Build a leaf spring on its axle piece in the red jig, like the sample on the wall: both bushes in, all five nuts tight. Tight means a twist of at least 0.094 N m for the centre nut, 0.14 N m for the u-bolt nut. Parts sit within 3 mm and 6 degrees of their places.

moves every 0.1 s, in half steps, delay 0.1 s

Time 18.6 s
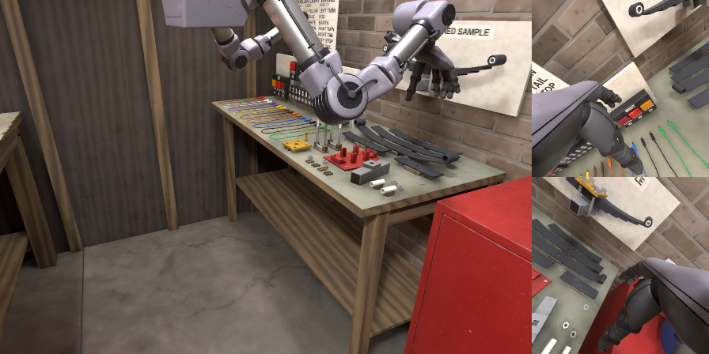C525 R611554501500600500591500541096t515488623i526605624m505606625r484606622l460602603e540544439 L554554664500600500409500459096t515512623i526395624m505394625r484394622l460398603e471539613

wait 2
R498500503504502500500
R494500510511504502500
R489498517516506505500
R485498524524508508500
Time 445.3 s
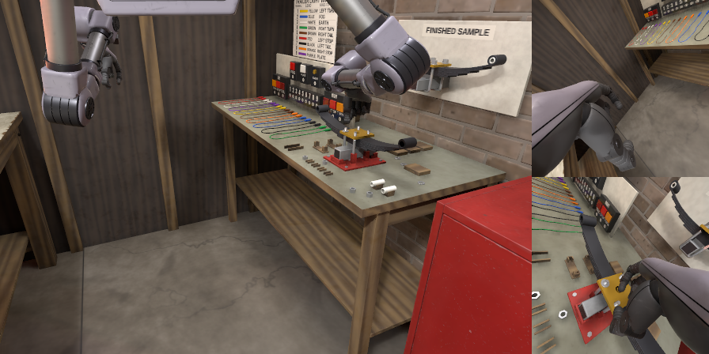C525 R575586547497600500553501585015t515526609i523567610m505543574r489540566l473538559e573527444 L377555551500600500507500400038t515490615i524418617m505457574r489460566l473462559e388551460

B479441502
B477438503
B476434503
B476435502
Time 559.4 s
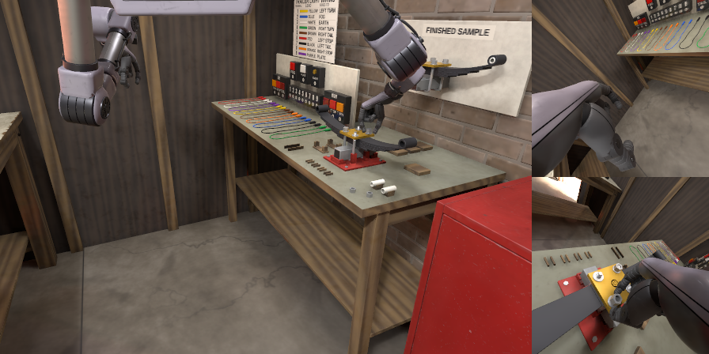C525 R592595556501600500410501544008t515530625i522563626m505543574r489540566l473538559e576525485 L389555554500600500500500400038t515490615i524418617m505457574r489460566l473462559e394551463

R490494501498448503500t501506498i500493497m500500498r500500499l500500499
R496498495496484500500t501511496i499489496m500500497r500500497l500500497
Rt501514496i499488496m500500497
R501502498497532501500t502512497i499489497m500500497r500500497
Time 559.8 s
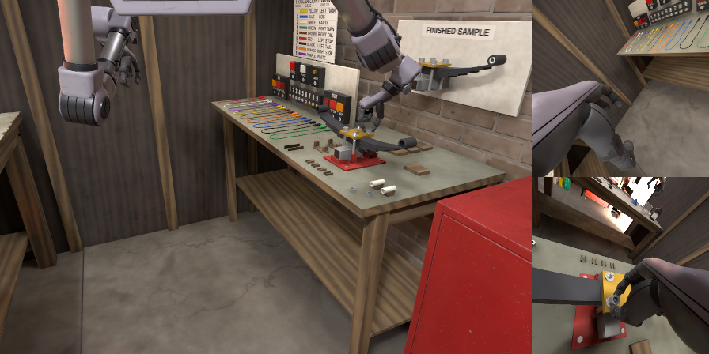C525 R591594556500600499401500511004t514533624i522560625m505543572r489540564l473538557e572523495 L389555554500600500500500400038t515490615i524418617m505457574r489460566l473462559e394551463

R504504498500580500500t503513496i499489496m500500497r500500497l500500498
R507504493498610499500i499490496m500500497l500500498
R504502490499618502500i499488495m500500497r500500497l500500498
R501502491502612501500t505509497m500500497r500501497l500501498
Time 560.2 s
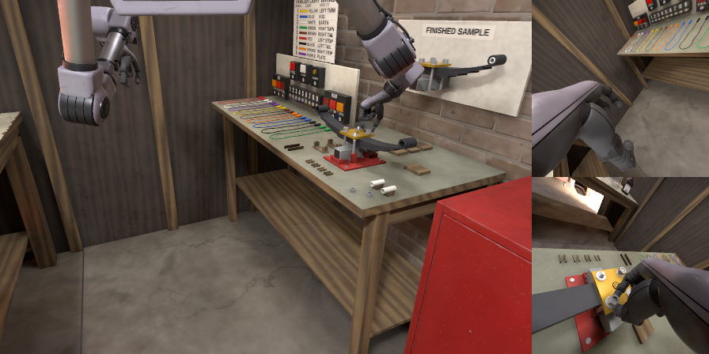C525 R592594557501600498416502554000t513537623i521559625m505544569r489540561l473538555e579526477 L389555555500600500500500400038t515490615i524418617m505457574r489460566l473462559e394551463

R496502491503606502500m500500497l500501498
R494502491503598502500
R493502493503596502500m500500497r500501498l500501498
R492502495502598501500
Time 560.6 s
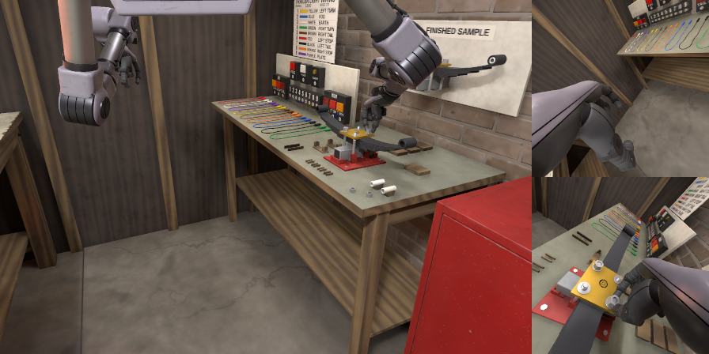C525 R593594556499600499485501599000t512536623i521558624m505544565r488541558l473539553e580529454 L389555555500600500500500400038t515490615i524418617m505457574r489460566l473462559e394551463

R489502495502600501500t507510498m500501498r500501498
R489502495502612501500
R488502497501622498500
R487502499501628498500
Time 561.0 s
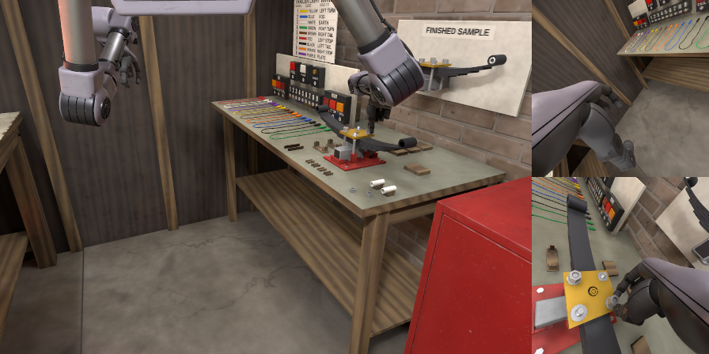C525 R593594554498600500556501583000t512537623i521558624m505544563r488542556l472539552e564540454 L389555554500600500500500400038t515490615i524418617m505457574r489460566l473462559e394551463

R487502501501628498500
R489502503500628500500t508509497i499489496r500501500l500501499
R490502505500612500500t505506498i499493498
R492502509499566497500t501502500i500499500r500499500l500499500
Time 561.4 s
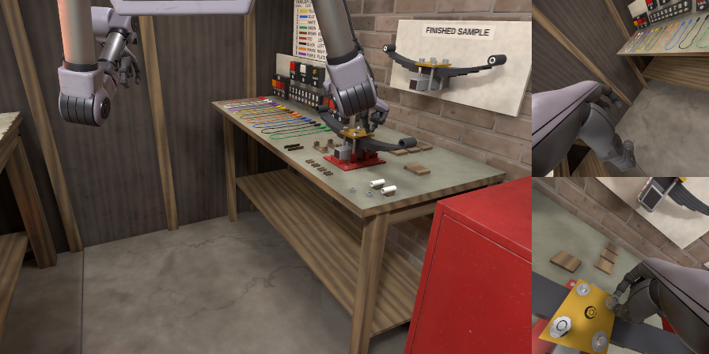C525 R592594553499600501598501518000t512537623i521558624m505545563r488542556l472540551e551546467 L389555554500600500500500400038t515490615i524418617m505457574r489460566l473462559e394551463

R495502508499512497500t500499500i500501500r500499500l500499501
R499502509500446500500
R503502507499400502500t502499500i500500499
R504500505500380500500t502500500
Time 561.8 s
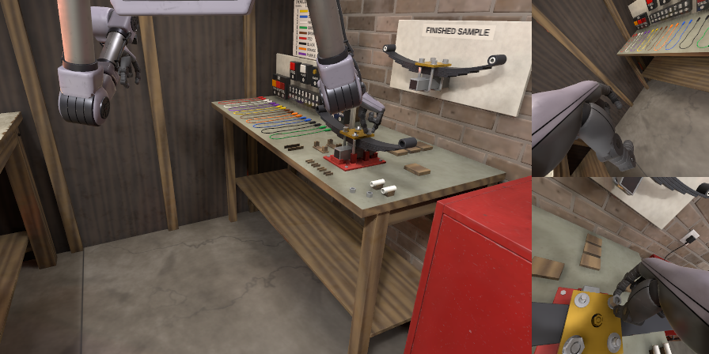C525 R591595554500600501600500506004t510534624i522562625m505545563r488542556l472539552e548546472 L389555555500600500500500400038t515490615i524418617m505457574r489460566l473462559e394551463

R501500506500374500500t502498500i500502500
R501500503502374501500t501497500i500503500
R501498503502378501500
R502498501502388501500t500499499i500501499
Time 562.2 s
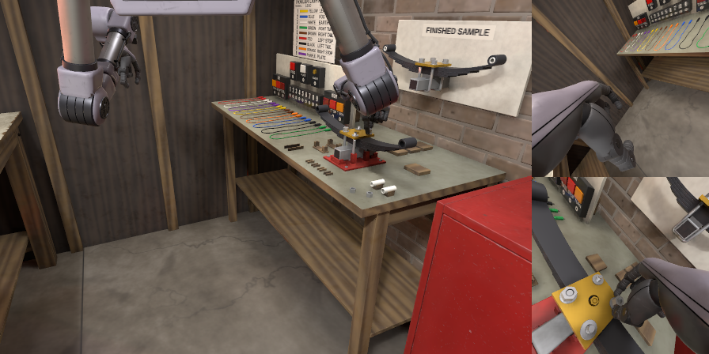C525 R592595555500600499550501586008t512531624i522563625m505545563r488542556l472539552e569538453 L389555554500600500500500400038t515490615i524418617m505457574r489460566l473462559e394551463

R502498504501398503500i500499500
R503500502501402503500t500501500i500498500
R502498504501404503500t500499501i500499501m500499503r500499502l500499502
R502498501501404503500r500499503
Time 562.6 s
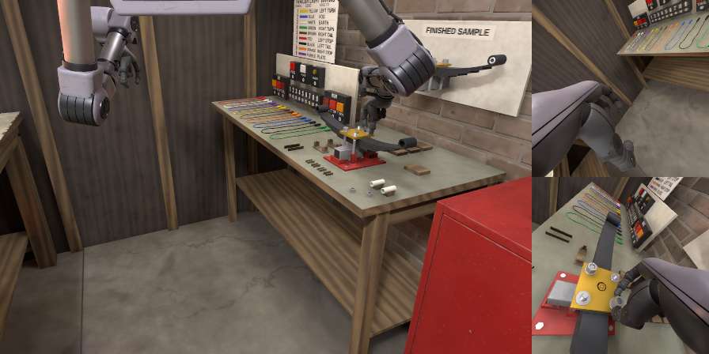C525 R592595556500600499480501598009t512530623i522563625m505545563r488542556l472539552e581528457 L389555555500600500500500400038t515490615i524418617m505457574r489460566l473462559e394551463

R499498502498394503500t501498500i500501500m500499504r500499504l500499503
R498498503499388502500t503501500i500501500m500500509r500499509l500499506
R495498504499380502500t502505500i500501500
R494498501498378503500t502503500i500498500r500500505
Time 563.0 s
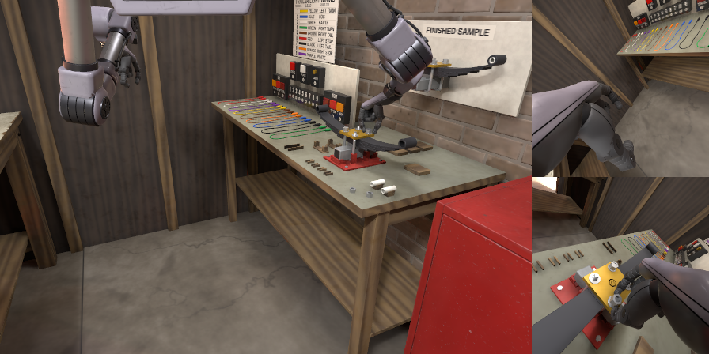C525 R592595556501600499425501566010t513529624i522564625m505543568r489540561l473538555e581526471 L389555554500600500500500400038t515490615i524418617m505457574r489460566l473462559e394551463

R492498502498412503500t501507498i499493498m500500499r500500499l500501500
R490496501496456502500t501511496i499487496m500500497r500500497l500500497
Rt501512496i499488496
Rm500500497r500500497l500500498
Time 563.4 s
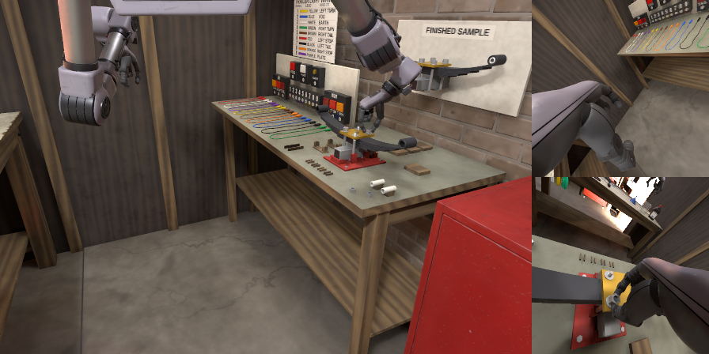C525 R591595557500600500401500511003t514534623i522560624m505543571r489540564l473538557e572523495 L389555555500600500500500400038t515490615i524418617m505457574r489460566l473462559e394551463

R499498497t503511497m500500497r500500497l500500498
Rt504510497m500500497l500500498
Rt505510497i499491497m500500497r500500497l500500498
Rm500500497l500501498
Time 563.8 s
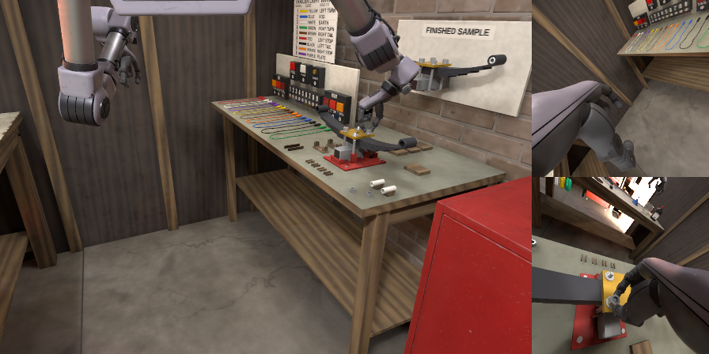C525 R591595557500600499401500511001t513535623i522559624m505544568r489540560l473538555e572523495 L389555555500600500500500400038t515490615i524418617m505457574r489460566l473462559e394551463

R502500497499504502500
R505500496498542499500t505511497i499490496m500500497r500501498l500501498
R508500495498590499500
R504502490500614500500
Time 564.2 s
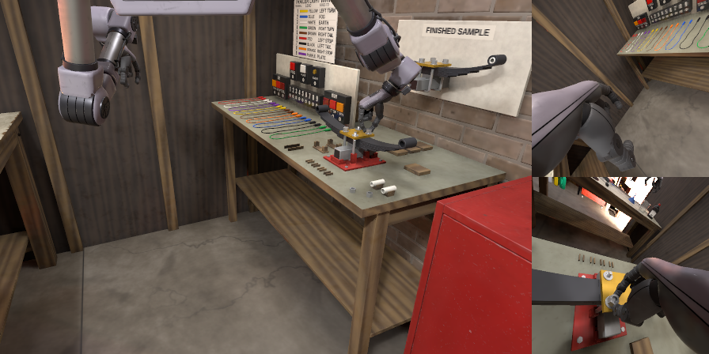C525 R592595557501600499402501522000t514537623i521559624m505544565r489540558l473539553e574524492 L389555555500600500500500400038t515490615i524418617m505457574r489460566l473462559e394551463

R502500489501618503500t504508498i499489496m500501499r500501499l500501499
R498500492501612503500
R495502492501606503500
R493502493503598502500m500501499r500501499
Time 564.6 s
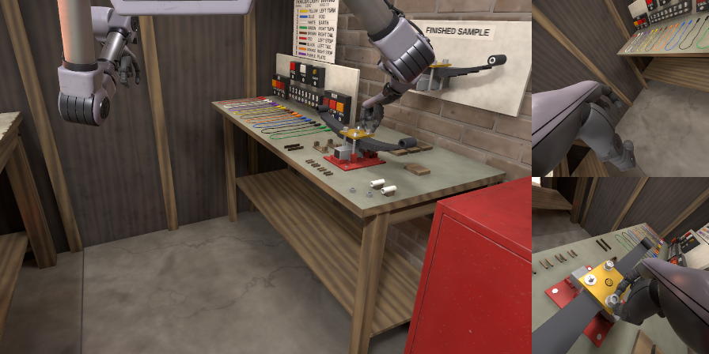C525 R593595556500600498455502589000t513537623i521558624m505544563r488542557l472540551e582527460 L389555555500600500500500400038t515490615i524418617m505457574r489460566l473462559e394551463

R492502495503598502500
R489502495503598502500t506509497
R488502497502602501500
R488502497503616499500
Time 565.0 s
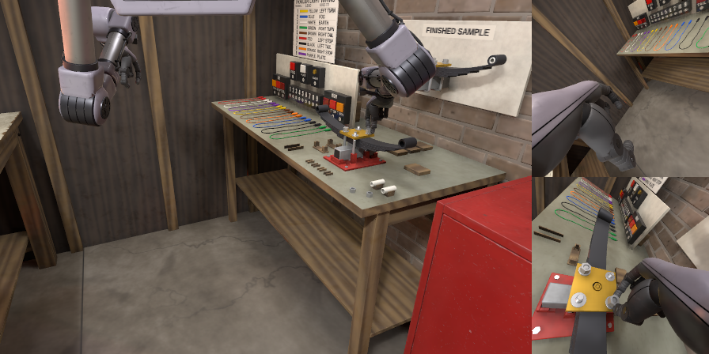C525 R593595555499600499522501598000t512537623i521558624m505545562r488543556l472540551e573535452 L389555555500600500500500400038t515490615i524418617m505457574r489460566l473462559e394551463

R488502500503626499500
R487502501503626499500
R488502504500630500500t504509497
R489500507500630500500
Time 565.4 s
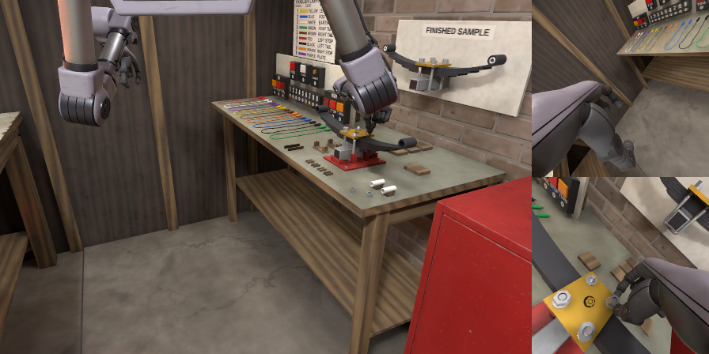C525 R593595554499600501588501547000t512537623i521558624m505545562r488543556l472540551e554545463 L389555554500600500500500400038t515490615i524418617m505457574r489460566l473462559e394551463

R490498508501606498500t503505499i500495499
R492498509501560498500t502500500i500499500
R495500508501500498500t502499501i500501500
R500502507500436500500t503498500
